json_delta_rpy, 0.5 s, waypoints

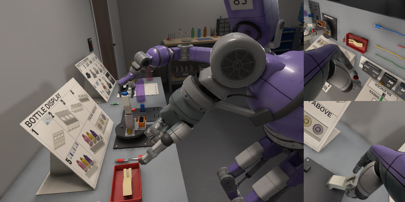R 645 -269 947, 0 0 -100, 100 1 0, 23, tips 15 21 124, 15 73 126, 6 43 74, -10 40 66. L 522 446 1117, 77 37 -52, -1 82 57, 1, tips 15 -35 124, 16 -59 126, 7 -44 66, -10 -42 59. Base. Camera 504 721 1354, 0 -91 -41, -100 3 -7

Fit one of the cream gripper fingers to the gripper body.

{"right": {"position": {"x": 0.1, "y": -0.1, "z": -16.3}, "grip": 0.21, "thumb": {"thumb_x": 0.0, "thumb_y": 3.0, "thumb_z": 0.0}, "index": {"index_x": 0.0, "index_y": -3.0, "index_z": 0.0}, "middle": {"middle_x": -0.1, "middle_y": 0.1, "middle_z": -0.2}, "ring": {"ring_x": 0.0, "ring_y": 0.4, "ring_z": -0.9}}, "left": {"position": {"x": -0.1, "y": 0.0, "z": 0.0}, "rotation": {"roll": -0.5, "pitch": 0.2, "yaw": -0.2}, "grip": 0.00, "thumb": {"thumb_x": 0.2, "thumb_y": -5.8, "thumb_z": -1.7}, "index": {"index_x": 0.9, "index_y": 6.4, "index_z": -1.9}, "middle": {"middle_x": -0.1, "middle_y": -0.5, "middle_z": -0.2}, "ring": {"ring_x": 0.0, "ring_y": 0.0, "ring_z": 0.1}}, "base": {"forward": -0.7, "left": 0.3, "turn_left": 0.0}}
